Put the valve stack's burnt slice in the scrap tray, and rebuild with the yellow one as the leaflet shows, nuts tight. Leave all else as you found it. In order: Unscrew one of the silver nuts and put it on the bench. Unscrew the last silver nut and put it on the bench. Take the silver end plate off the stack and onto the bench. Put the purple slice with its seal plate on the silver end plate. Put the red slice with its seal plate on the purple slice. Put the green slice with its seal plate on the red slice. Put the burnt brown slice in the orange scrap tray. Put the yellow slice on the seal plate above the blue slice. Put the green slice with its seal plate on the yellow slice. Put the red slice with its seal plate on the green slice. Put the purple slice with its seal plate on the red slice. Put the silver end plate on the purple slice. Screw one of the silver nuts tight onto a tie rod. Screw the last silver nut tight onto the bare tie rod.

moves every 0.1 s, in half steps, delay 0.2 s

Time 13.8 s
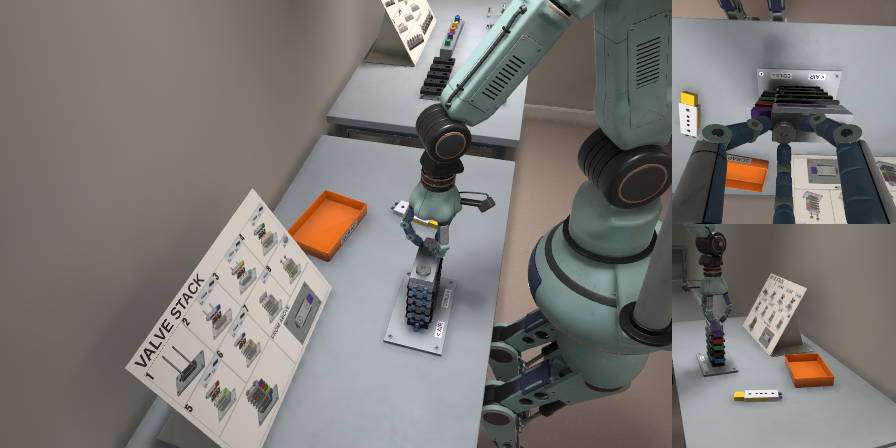C543 R529676420499600500413499450034t500475646i522512647m479512646e587549428

R500498500500616500500m499500500
R500500500502618501500
R500500500502620501500
R500500500499618502500
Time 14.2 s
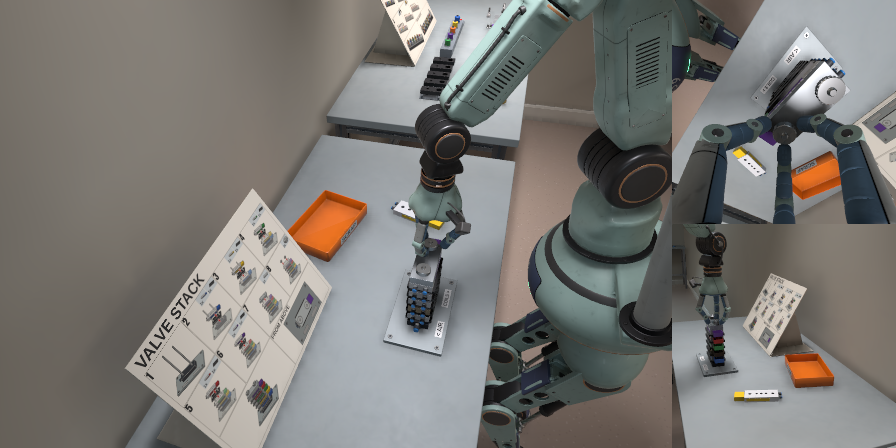C543 R529676420500600501411499546034t500475646i522513647m478513646e587549428

R500500500499618502500
R500500500500620500500
R500500500500620500500
R500500500502618501500
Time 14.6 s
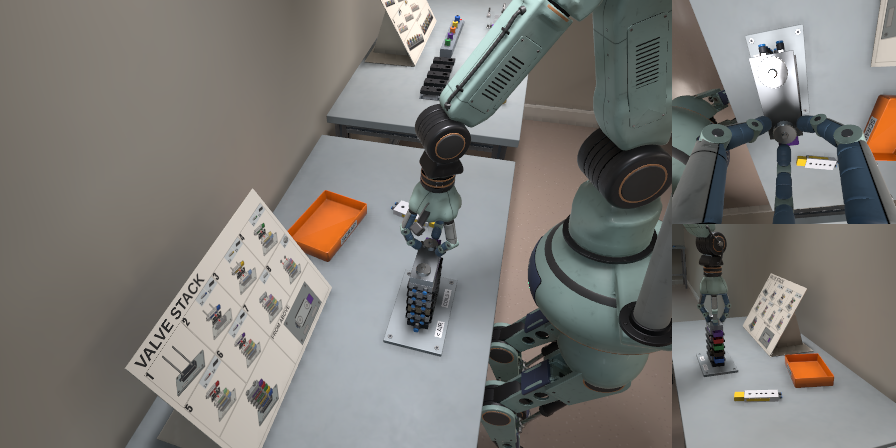C543 R529676420500600501469499595035t500475646i522513647m478513646e587550428

R500500500502618501500
R500500500500618500500
R500500500500616500500
R500500500502610501500
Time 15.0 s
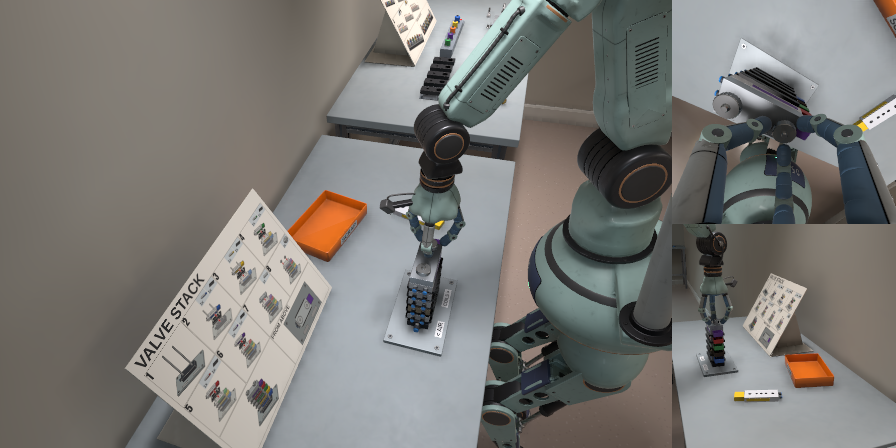C543 R529676420500600501555499584035t500475646i522513647m478513646e587550428

R500500500502570501500
R500500500500526500500
hold
hold
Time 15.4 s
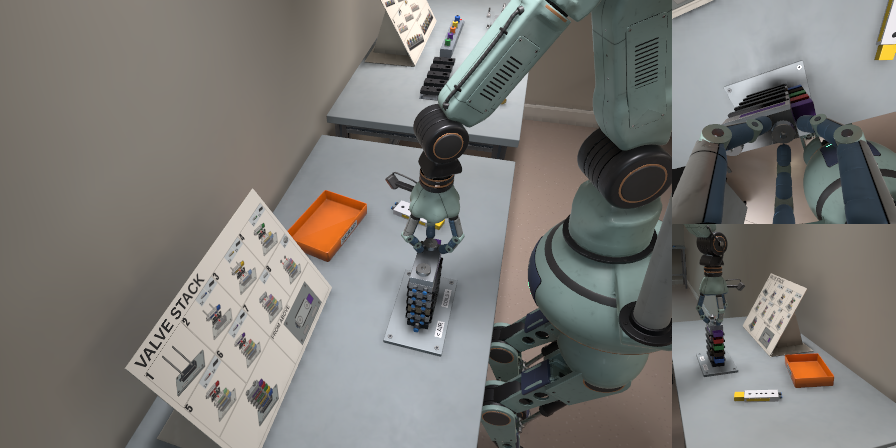C543 R529676420500600501594499535035t500475646i522513647m478513646e587550428

R500500500500496500500t500504500i496498500m504498500
R500500500500494500500
R500500500500492500500t500504500i496498500m504498500
R500500500500486500500i496497500m504498500
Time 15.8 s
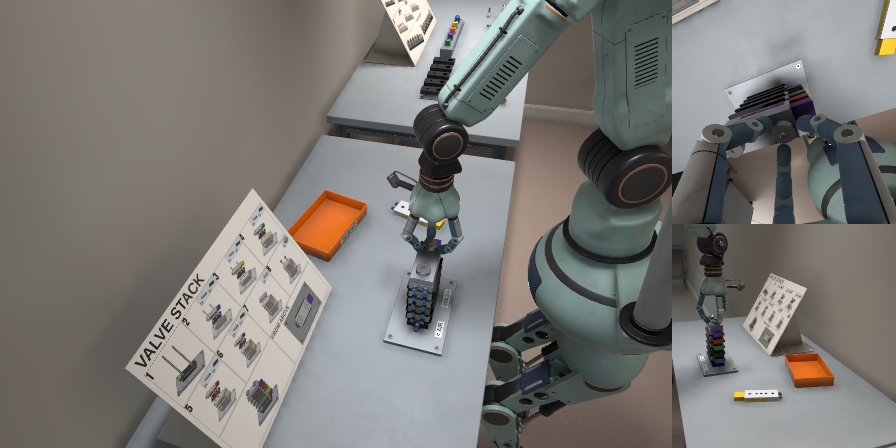C543 R529676420500600500593499536031t500477646i521512647m479512647e586550428

R500500500500476500500t500499500i496497500m504498500
R502500501500462500500i498499500m504497500
R500500500500438500500t500503499i496498498m503498499
R498500499500416500500t500509497i490494495m509495495
